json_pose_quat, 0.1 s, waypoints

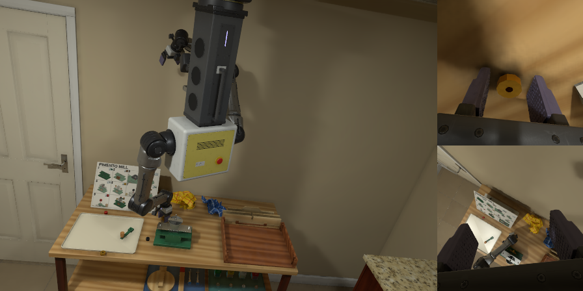R 450 -10 997, 58 5 -81, 14 -99 4, 94. L 270 25 17, 0 0 -100, 97 25 0, 49. Base. Camera -1129 753 1315, 72 -55 -42, -54 -82 16
{"right": {"position": [0.450, -0.010, 0.997], "rotation": [0.001, -0.950, -0.072, -0.305], "gripper": 0.094}, "left": {"position": [0.270, 0.025, 0.017], "rotation": [0.001, 0.614, 0.790, -0.001], "gripper": 0.049}, "base": [0.000, 0.000, 0.000]}

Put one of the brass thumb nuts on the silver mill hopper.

{"right": {"rotation": [0.000, -0.951, -0.072, -0.302]}, "left": {"rotation": [0.002, 0.615, 0.789, 0.000], "gripper": 0.012}}
